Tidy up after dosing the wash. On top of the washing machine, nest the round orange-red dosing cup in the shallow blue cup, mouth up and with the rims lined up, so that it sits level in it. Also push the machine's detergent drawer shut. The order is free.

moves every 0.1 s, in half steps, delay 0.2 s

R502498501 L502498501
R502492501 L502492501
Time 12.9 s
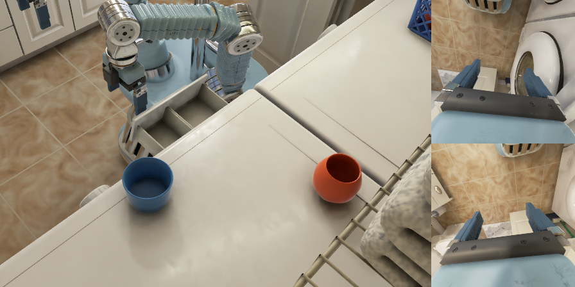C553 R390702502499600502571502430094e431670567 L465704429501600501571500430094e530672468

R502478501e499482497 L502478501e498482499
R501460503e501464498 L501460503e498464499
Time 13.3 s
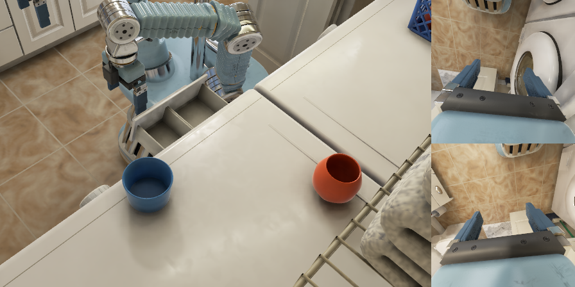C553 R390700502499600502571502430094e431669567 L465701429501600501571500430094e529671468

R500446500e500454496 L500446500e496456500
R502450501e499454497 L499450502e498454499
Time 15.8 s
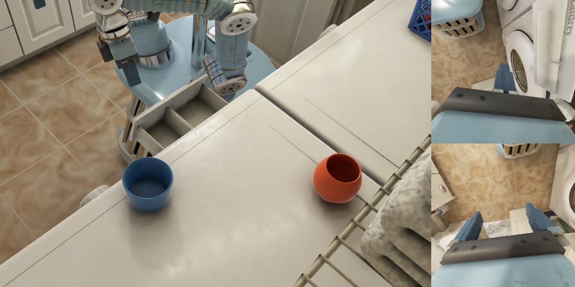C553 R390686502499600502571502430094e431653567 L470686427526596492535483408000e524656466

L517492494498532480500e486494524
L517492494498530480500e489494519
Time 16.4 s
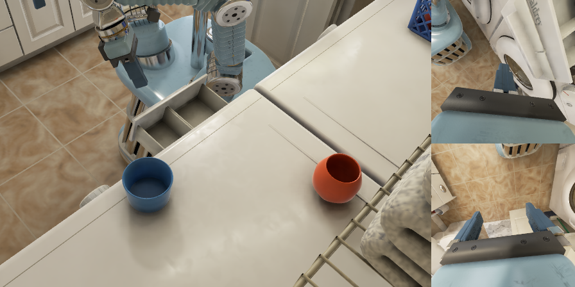C553 R390686502499600502571502430094e431654567 L474684425540589479500477403000e521654472

L516492493498530480500
L516494493498530480500
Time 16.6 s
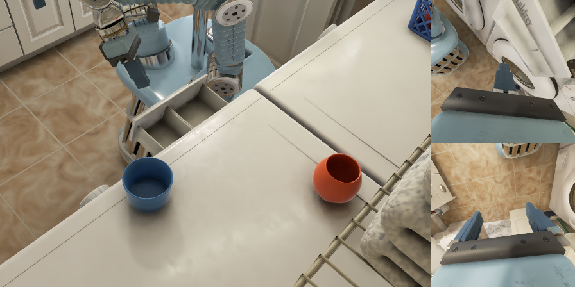C553 R390686502499600502571502430094e431654567 L475684424544586473488476404000e521654473

L516494493498530480500
L513492494496530479500
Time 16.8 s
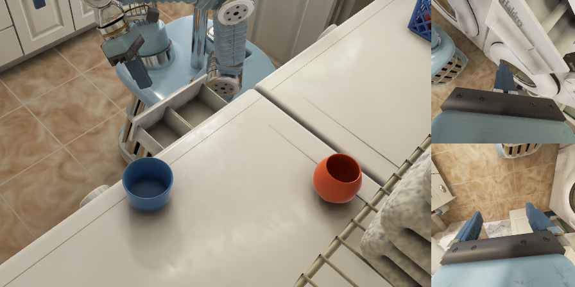C553 R390686502499600502571502430094e431654567 L476683423547582468477477406000e522654473

L513492494496532479500
L512492496498532480500
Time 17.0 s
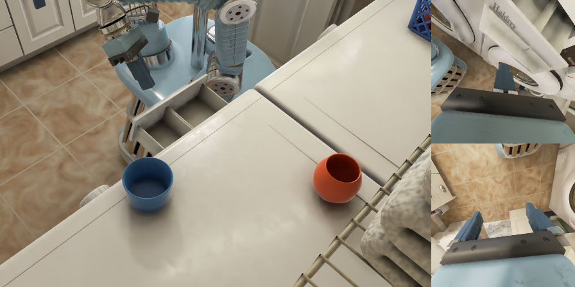C553 R390686502499600502571502430094e431654567 L478683422549579462465478409000e524653474

L513492494498530480500
L511492493498530480500
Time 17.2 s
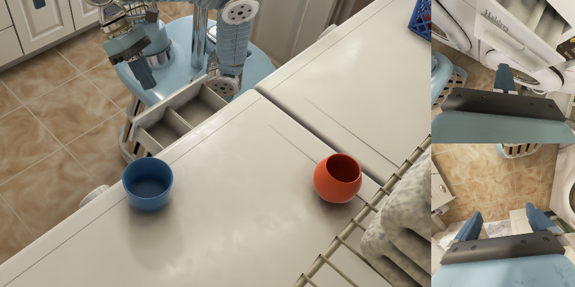C553 R390686502499600502571502430094e431654567 L479683422550575456454480414000e525653474

L514494492498530480500
L513494494498530480500
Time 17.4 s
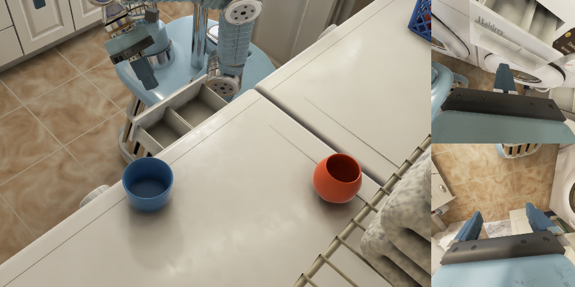C553 R390686502499600502571502430094e431654567 L479682421550571450444483419000e527653474

L511494493497530482500
L509492493497528482500
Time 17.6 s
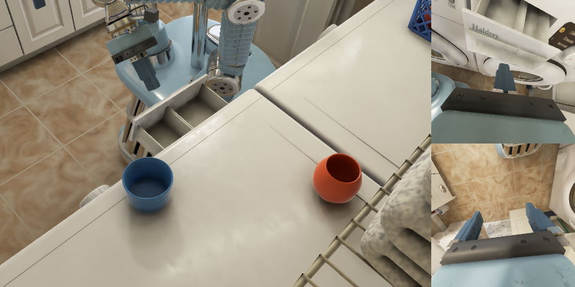C553 R390686502499600502571502430094e431654567 L481682420549567445435487426000e529653474

L510492495498524485500
L508494495498522487500
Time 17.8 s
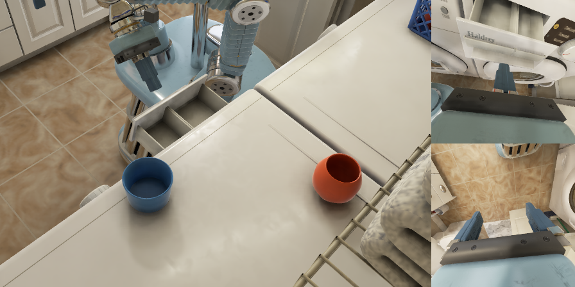C553 R390686502499600502571502430094e431654567 L481682420547563439427490433000e532653474

L508494495497518489500
L507494497499516490500
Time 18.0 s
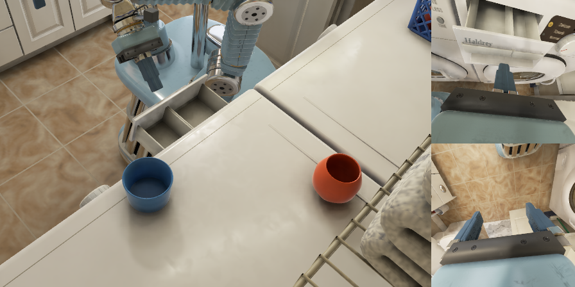C553 R390686502499600502571502430094e431654567 L482681419546560435421494439000e535653474

L505494499500512493500
L504494498500510493500
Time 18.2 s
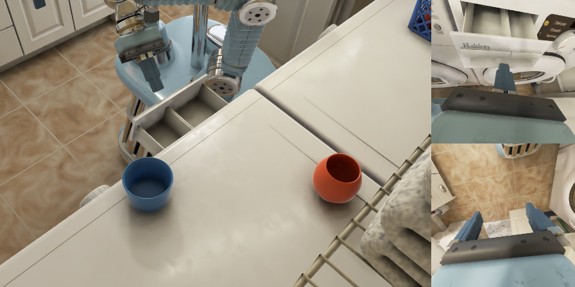C553 R390686502499600502571502430094e431654567 L482681419544558431417496444000e537654474

hold
L502496501499504497500
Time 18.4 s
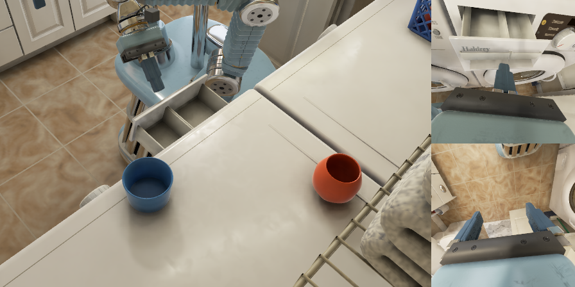C553 R390686502499600502571502430094e431654567 L483681419542557430415499448000e538654474

hold
hold
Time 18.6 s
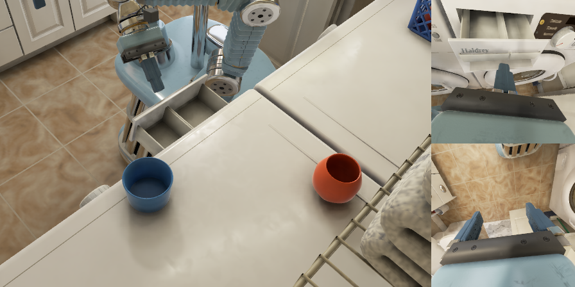C553 R390686502499600502571502430094e431654567 L483681418542556429414500449000e539654474

hold
L502498501
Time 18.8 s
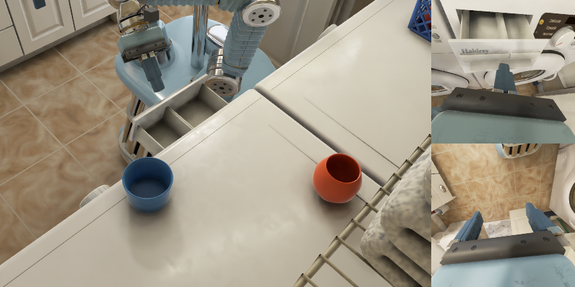C553 R390686502499600502571502430094e431654567 L483681418542556428414500450000e539654474

hold
L502496501
hold
L503496502
hold
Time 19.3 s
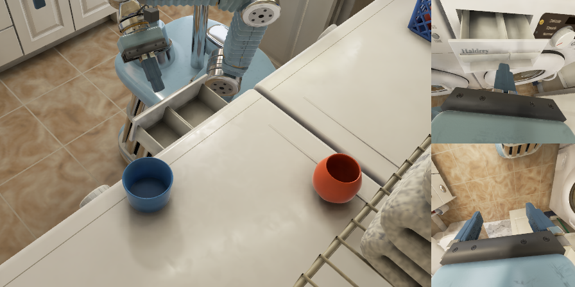C553 R390686502499600502571502430094e431654567 L483681418542556429414500450000e539654474

hold
hold
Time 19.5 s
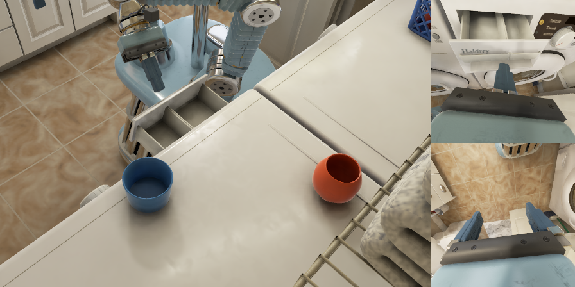C553 R390686502499600502571502430094e431654567 L483681418542556429414500450000e539654474

hold
L502496497
L504496493
L505498491
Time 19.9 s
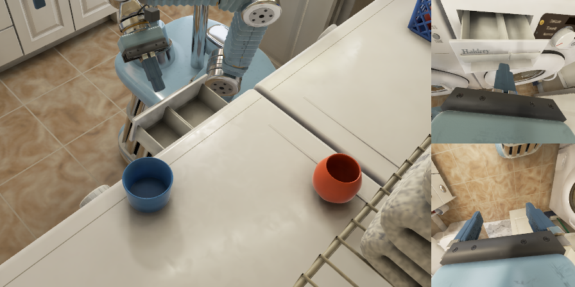C553 R390686502499600502571502430094e431654567 L483681418542556429414500450000e539654474

L506498490
L506498490
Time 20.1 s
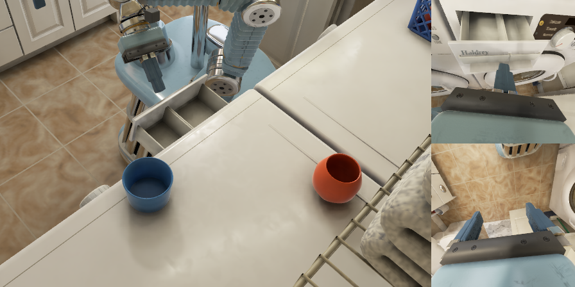C553 R390686502499600502571502430094e431654567 L483681418542556429414500450000e539654474

L506496490
L506498490
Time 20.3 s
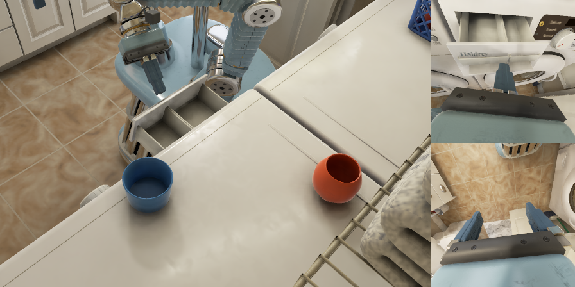C553 R390686502499600502571502430094e431654567 L484681416542556429414500450000e540654474

L506498490
L506498490
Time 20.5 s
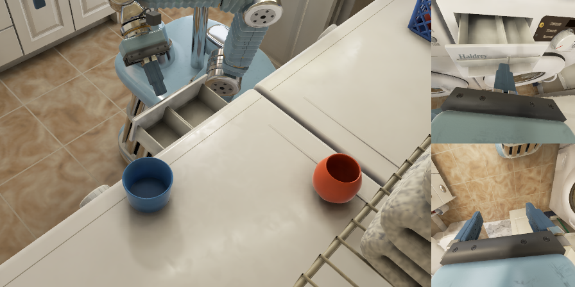C553 R390686502499600502571502430094e431654567 L484681415542556429414500450000e540654474

L506496490
L509496489
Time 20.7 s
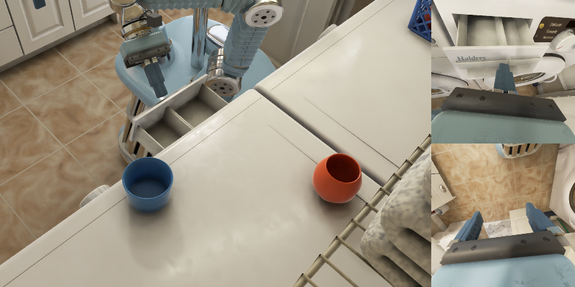C553 R390686502499600502571502430094e431654567 L485681414542556429414500450000e540654474

L511496490
L510496492
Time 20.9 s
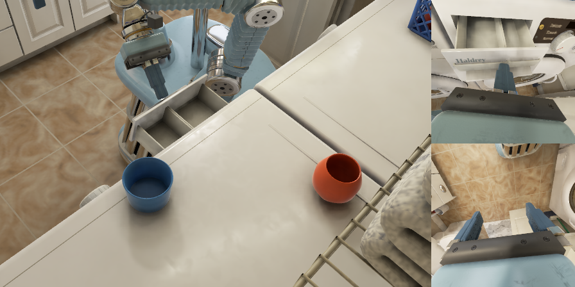C553 R390686502499600502571502430094e431654567 L485681413542556429414500450000e540654474

L510498492
L510498492
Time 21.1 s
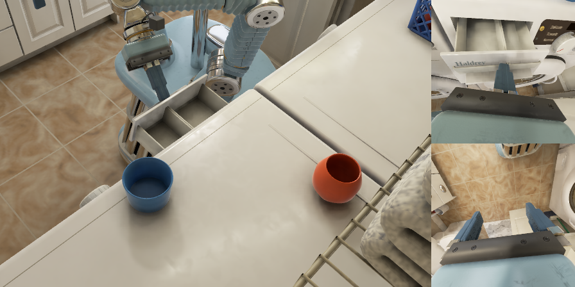C553 R390686502499600502571502430094e431654567 L486681412542556429414500450000e541654474

L511498490
L510498492
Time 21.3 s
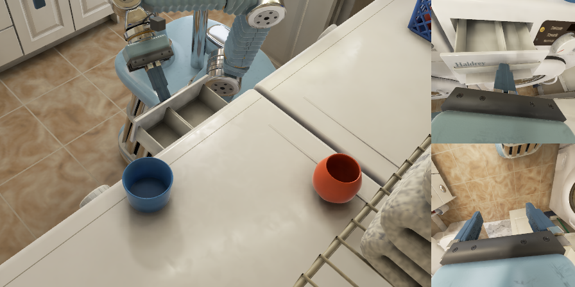C553 R390686502499600502571502430094e431654567 L487680411542556429414500450000e542655474

L510498492
L511498493
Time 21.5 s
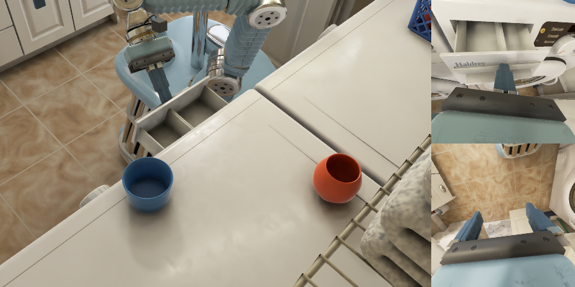C553 R390686502499600502571502430094e431654567 L488680410542556429414500450000e542655473

L511498493
L510496492
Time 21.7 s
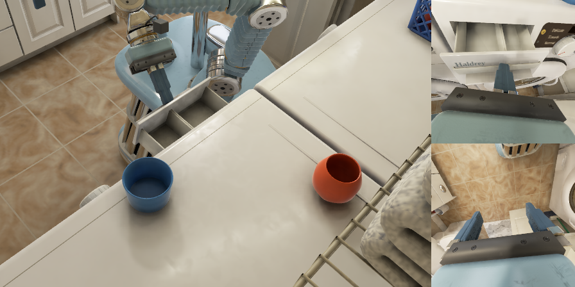C553 R390686502499600502571502430094e431654567 L489680409542556429414500450000e543655473

L511496493
L512496491
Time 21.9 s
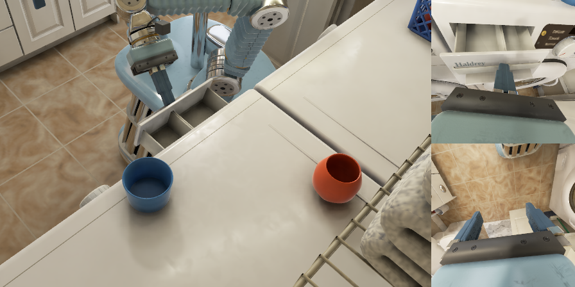C553 R390686502499600502571502430094e431654567 L489680409542556428414500450000e544655473

L512498491
L512498491
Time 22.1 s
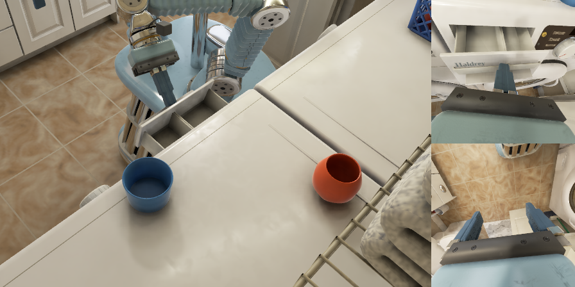C553 R390686502499600502571502430094e431654567 L490680408542556429414500450000e544655473

L512498491
L511498490
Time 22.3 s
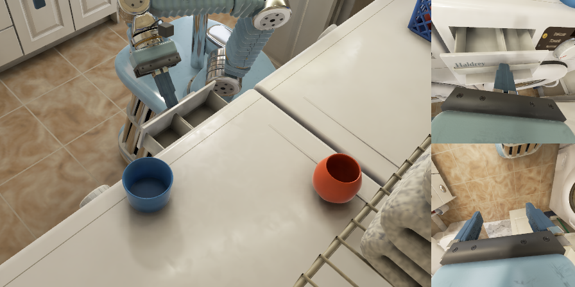C553 R390686502499600502571502430094e431654567 L491680407542556428413500450000e545655473

L511498490
L511498490
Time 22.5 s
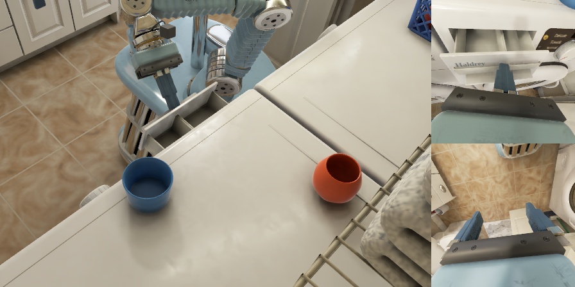C553 R390686502499600502571502430094e431654567 L492680406542556428414500450000e545655473

L511498490
L510498492
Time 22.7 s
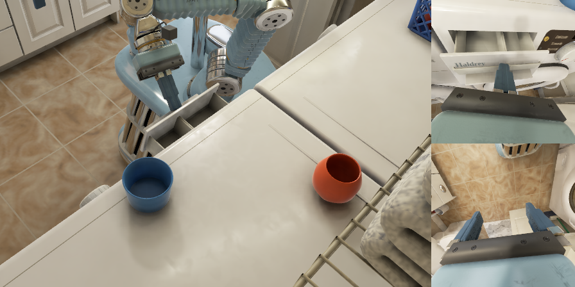C553 R390686502499600502571502430094e431654567 L493680405542556429414500450000e546656473

L511498493
L511498493
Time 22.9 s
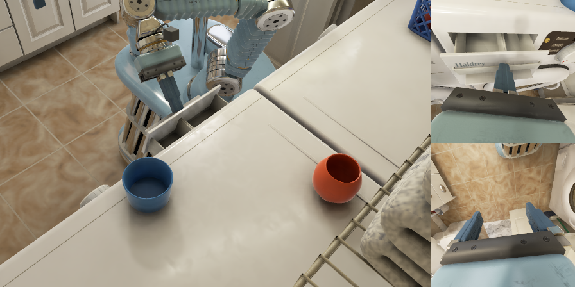C553 R390686502499600502571502430094e431654567 L494680404542556429414500450000e546656473

L512498491
L512498491
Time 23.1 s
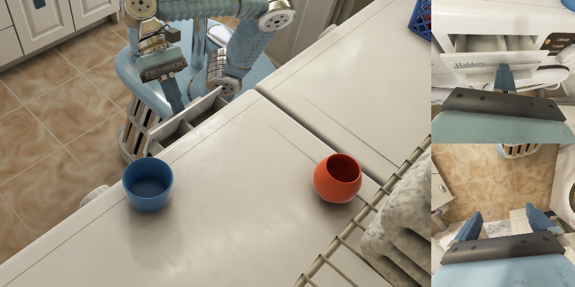C553 R390686502499600502571502430094e431654567 L495680403542556429414500450000e547656473

L512498491
L511498493
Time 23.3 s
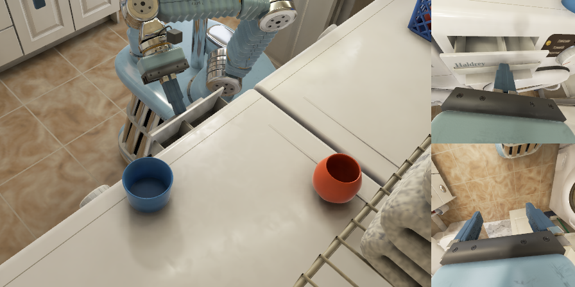C553 R390686502499600502571502430094e431654567 L496680402542556428414500450000e548656473

L510498492
L511498490
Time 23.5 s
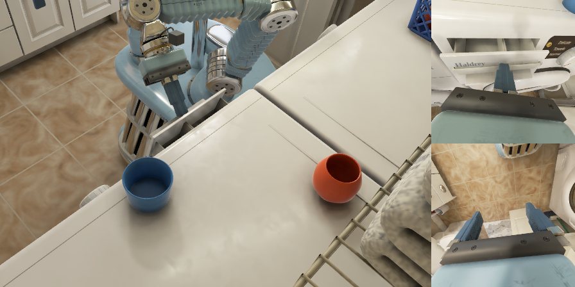C553 R390686502499600502571502430094e431654567 L497680401542556428414500450000e548656473

L512498491
L512498491
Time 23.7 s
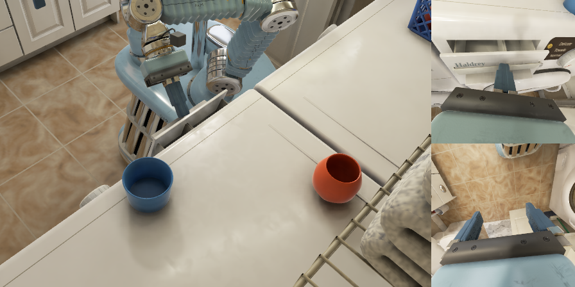C553 R390686502499600502571502430094e431654567 L498680401542556429414500450000e549656473

L510498492
L510496492
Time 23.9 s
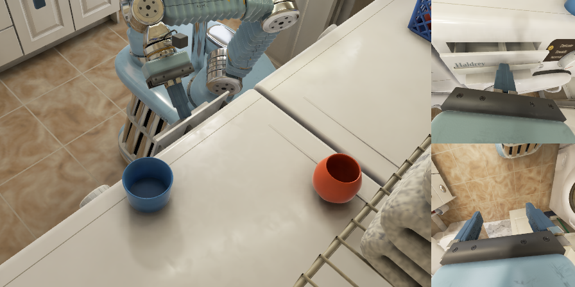C553 R390686502499600502571502430094e431654567 L499680400542556428414500450000e549656473

L510498492
L511498493
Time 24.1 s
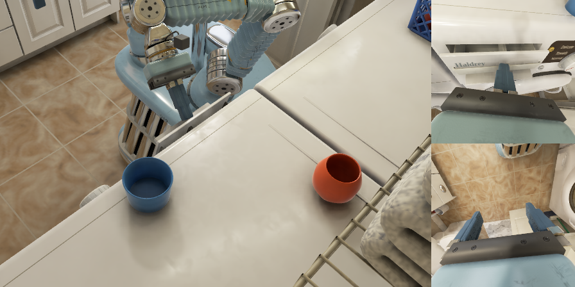C553 R390686502499600502571502430094e431654567 L499680399542556429414500450000e550657473

L511500493
L512498491
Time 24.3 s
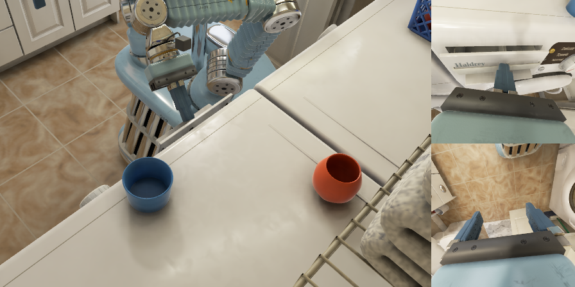C553 R390686502499600502571502430094e431654567 L500680398542556429414500450000e550657473

L512498491
L512498491
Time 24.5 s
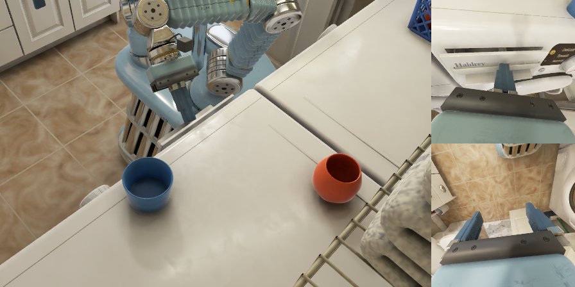C553 R390686502499600502571502430094e431654567 L501680397542556428413500450000e551657473

L511498493
L510498492
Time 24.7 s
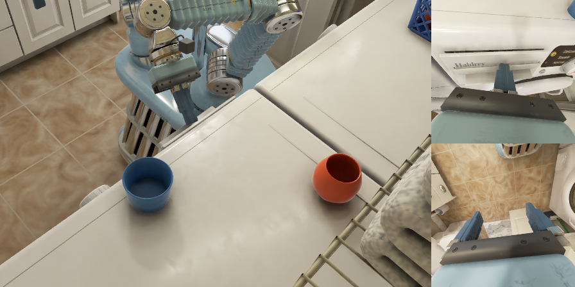C553 R390686502499600502571502430094e431654567 L502680396542556428413500450000e551657473

L510496492
L510498492
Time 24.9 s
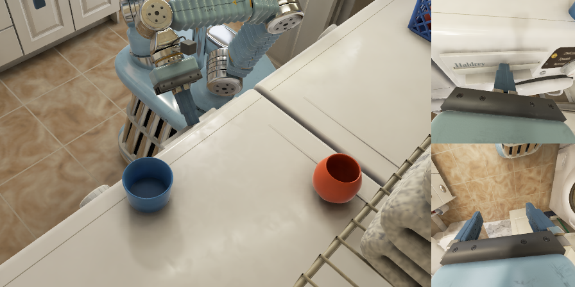C553 R390686502499600502571502430094e431654567 L503680395542556428414500450000e552657473

L510498492
L510498492
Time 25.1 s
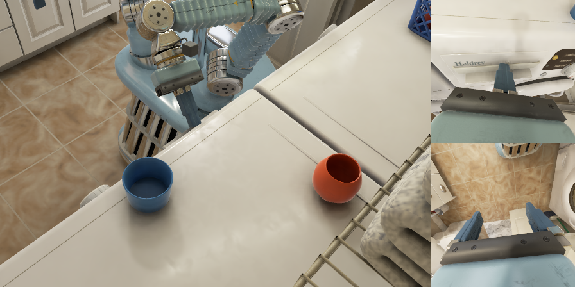C553 R390686502499600502571502430094e431654567 L504680394542556429414500450000e552657473

L513498489
L517498487
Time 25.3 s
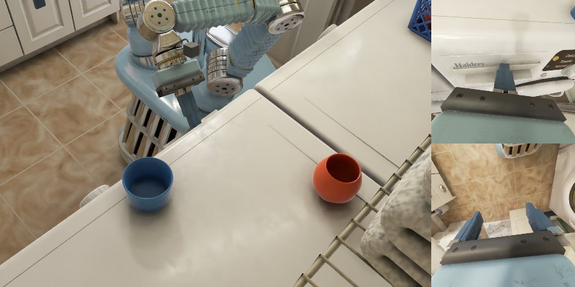C553 R390686502499600502571502430094e431654567 L504680394542556429413500450000e552657473

L502498501
hold
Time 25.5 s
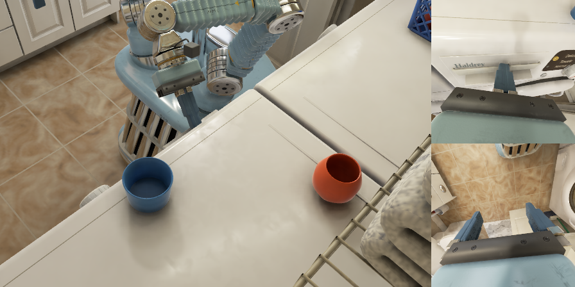C553 R390686502499600501571502430094e431654567 L504680394541557429413500450000e552657473

hold
hold
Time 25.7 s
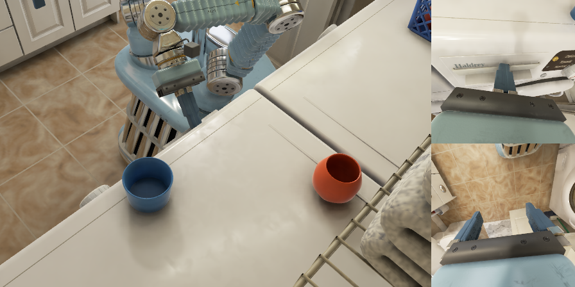C553 R390686502499600502571502430094e431654567 L504680394542556429414500450000e553657473

L503500499
hold
L502498501
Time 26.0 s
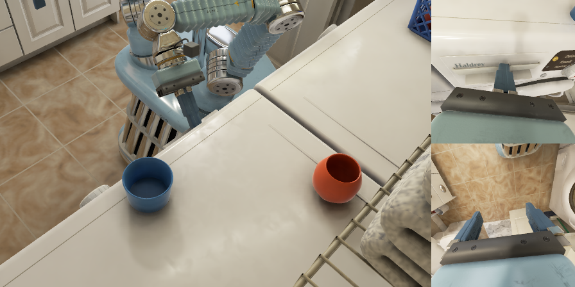C553 R390686502499600502571502430094e431654567 L504680394542556428414500450000e552657473

L500494504
L494484510498500499500
L487470518497500498500
L485458521495500497500
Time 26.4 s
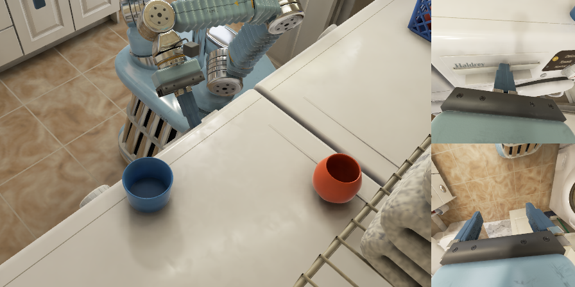C553 R390686502499600502571502430094e431654567 L504680394542556429414500450000e552657473

L492444516493502496500
L504432509491502495540
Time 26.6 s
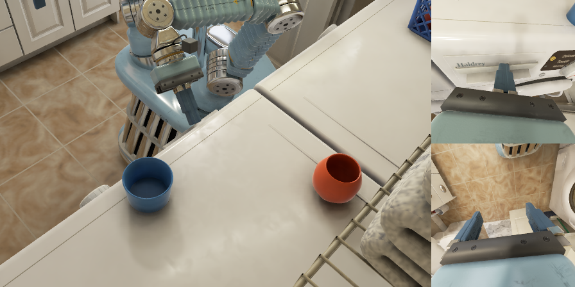C553 R390686502499600502571502430094e431654567 L503678395542555428414500450000e551657473

L511426502490502494540
L513426501488504493540
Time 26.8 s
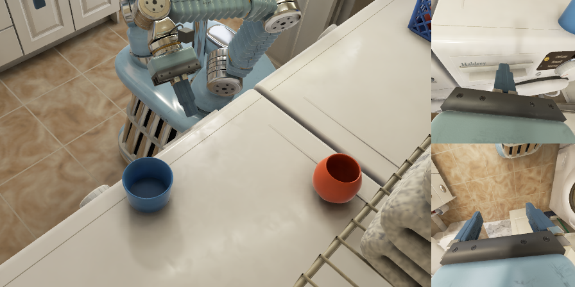C553 R390686502499600502571502430094e431654567 L502673397542553427413500450000e550657473

L517430499488504493540
L523436497487504495540
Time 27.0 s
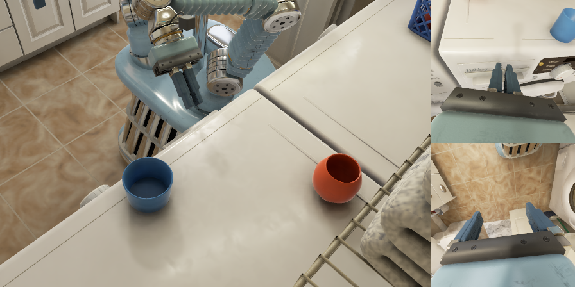C553 R390686502499600502571502430094e431654567 L503666397543550425413500451017e550657473

L532442489487504495540
L541450482488504493533
